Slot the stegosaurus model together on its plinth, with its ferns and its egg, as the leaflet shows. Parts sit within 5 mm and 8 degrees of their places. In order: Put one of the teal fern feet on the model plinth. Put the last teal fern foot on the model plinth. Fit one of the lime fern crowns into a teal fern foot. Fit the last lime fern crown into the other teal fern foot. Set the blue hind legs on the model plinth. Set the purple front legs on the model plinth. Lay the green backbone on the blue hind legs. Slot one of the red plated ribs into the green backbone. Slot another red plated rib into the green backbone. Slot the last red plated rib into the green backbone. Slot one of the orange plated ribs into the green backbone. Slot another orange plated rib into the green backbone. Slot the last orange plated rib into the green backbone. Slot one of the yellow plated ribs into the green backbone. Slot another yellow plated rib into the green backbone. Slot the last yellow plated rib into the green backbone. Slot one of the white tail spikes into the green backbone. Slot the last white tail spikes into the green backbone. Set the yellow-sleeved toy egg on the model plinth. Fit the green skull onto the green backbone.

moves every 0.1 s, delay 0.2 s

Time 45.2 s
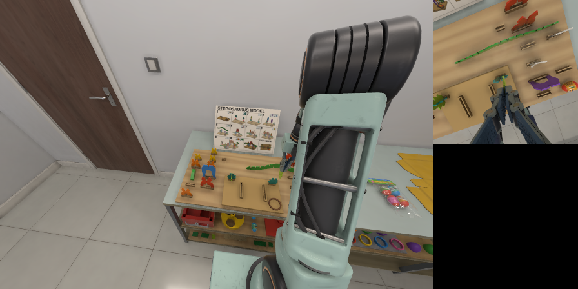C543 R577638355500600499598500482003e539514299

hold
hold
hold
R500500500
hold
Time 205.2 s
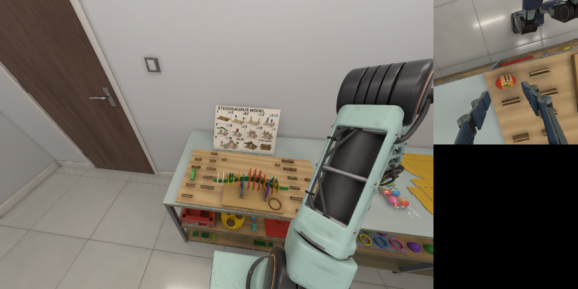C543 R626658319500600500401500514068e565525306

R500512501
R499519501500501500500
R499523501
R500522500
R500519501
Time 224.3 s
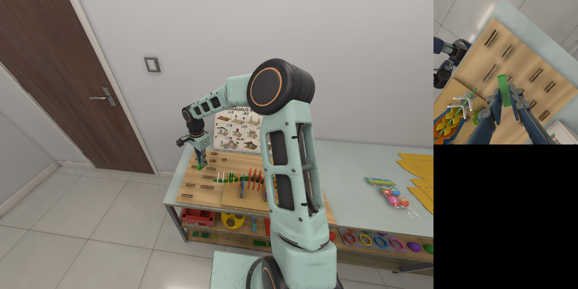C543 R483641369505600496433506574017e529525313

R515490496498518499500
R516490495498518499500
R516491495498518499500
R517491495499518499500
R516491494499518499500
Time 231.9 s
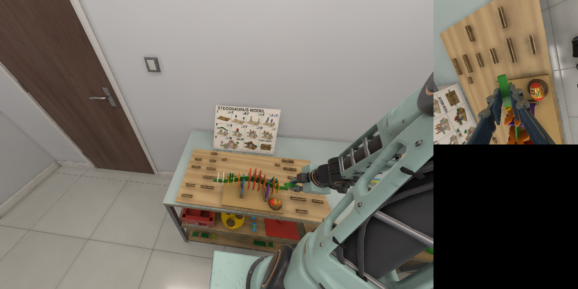C543 R586645336500592540485540409017e555506274

R499504500
R500503500
R501503500
R500503501498500501500
R500502503493500502500
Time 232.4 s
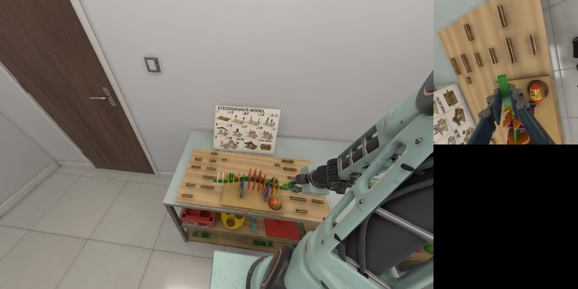C543 R586647337500592540485540409017e557507276

R500500505490499501500
R500500505488499500500
R500500505488500500500
R500501505489500499500
R500501505489500499500
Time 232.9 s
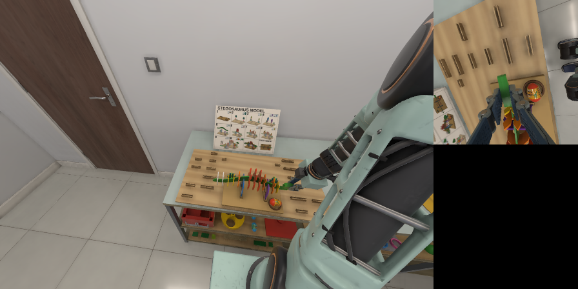C543 R586647338497597523486522404017e552508284

R499501504489500499500
R499502505489500499500
R499502504489500499500
R499503503492500499500
R498504501
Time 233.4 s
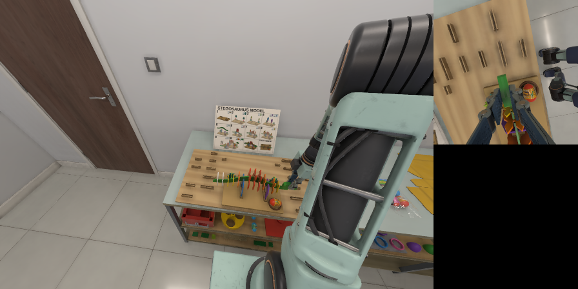C543 R586648340499600502487502401017e546513296

R498504499
R499504498
R500505499
R500506499
R500505500
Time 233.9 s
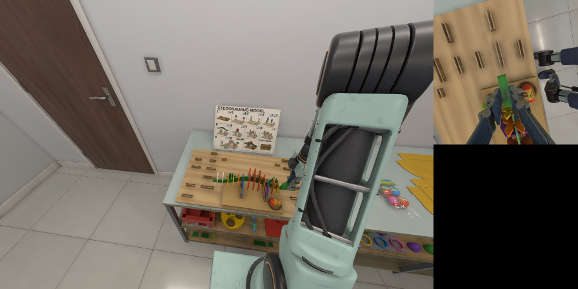C543 R585650340500600499487499401017e546514298

R500505500
R500504500
hold
hold
hold
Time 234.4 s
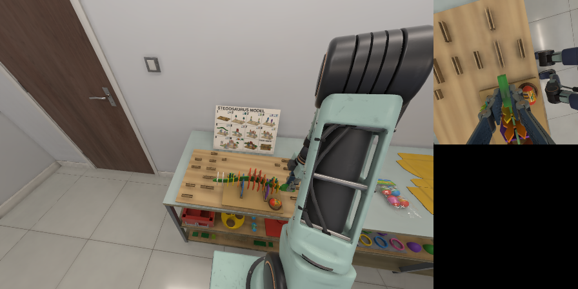C543 R585652340499600499487499401017e546515300

R500501500500500500514
R500500500500500500505
hold
hold
R500499500
R500494500
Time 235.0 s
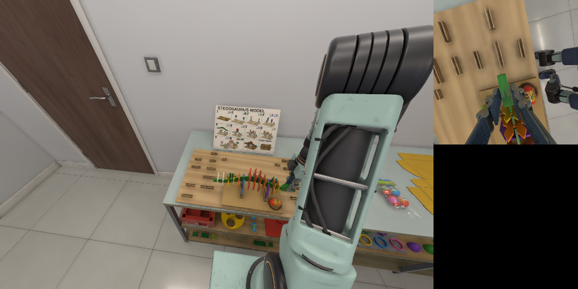C543 R585652340499600499487499401022e546515299

R500487500500500500518
R500476500
R500467500
R500458500
R500453500
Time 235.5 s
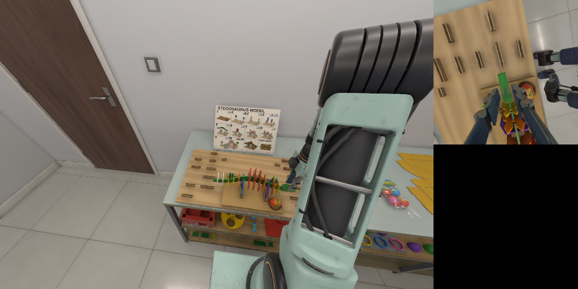C543 R585645340499600500487499401039e544511293

R500453500
R500455500500501500500
R500462500
R500470500
R500479500
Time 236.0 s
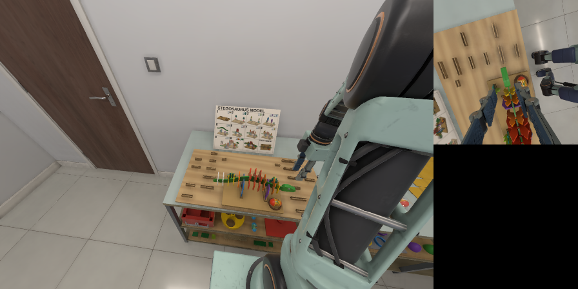C543 R585620340500600500486500401040e541505278

R500488500
R500495500
hold
hold
hold
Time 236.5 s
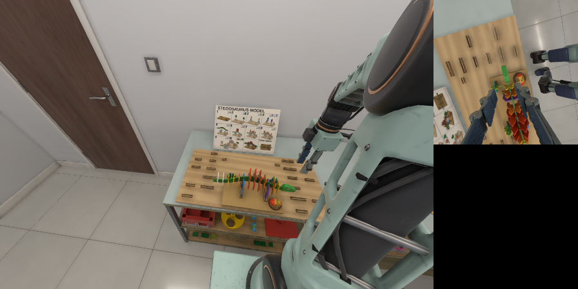C543 R585612340500600500486500401040e541504275

hold
hold
hold
hold
hold
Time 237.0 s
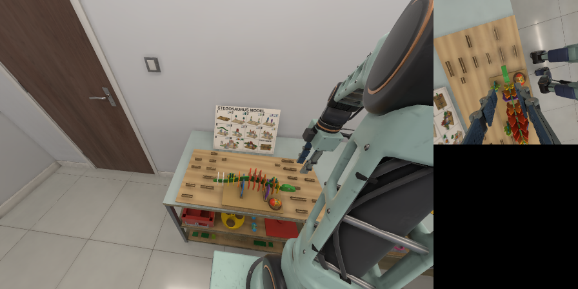C543 R585612340500600500486500401040e541504275

hold
hold
hold
hold
hold
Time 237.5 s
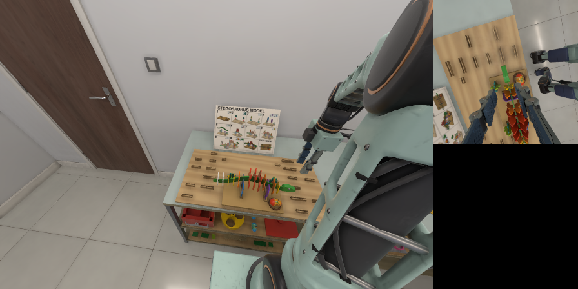C543 R585612340500600500486500401040e541504275

done
